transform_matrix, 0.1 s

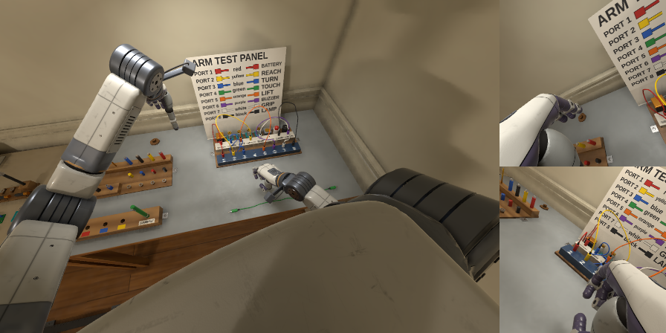R 394 -221 94, 22 21 -95, 97 6 24, 11, tips 17 28 106, 17 66 108, 7 43 74, -10 40 66, -21 39 59. L 625 -13 355, 0 0 -100, -100 0 0, 96, tips 15 12 123, 21 -106 124, 4 -106 125, -13 -107 122, -28 -104 102. Base. Camera 112 -33 741, 48 -25 -84, -46 -89 0
right matrix: -0.110 0.970 0.219 0.394 0.975 0.062 0.213 -0.221 0.193 0.237 -0.952 0.094; gripper: 0.011; thumb: 0.017 0.028 0.106; index: 0.017 0.066 0.108; middle: 0.007 0.043 0.074; ring: -0.010 0.040 0.066; little: -0.021 0.039 0.059
left matrix: 0.000 -1.000 -0.001 0.625 -1.000 0.000 0.000 -0.013 0.000 0.001 -1.000 0.355; gripper: 0.096; thumb: 0.015 0.012 0.123; index: 0.021 -0.106 0.124; middle: 0.004 -0.106 0.125; ring: -0.013 -0.107 0.122; little: -0.028 -0.104 0.102
base: 0.000 0.000 0.000

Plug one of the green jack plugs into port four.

right matrix: 0.053 0.988 0.147 0.370 0.922 -0.105 0.372 -0.176 0.383 0.116 -0.917 0.073
left matrix: 0.000 -1.000 0.000 0.625 -1.000 0.000 0.000 -0.013 0.000 0.000 -1.000 0.356
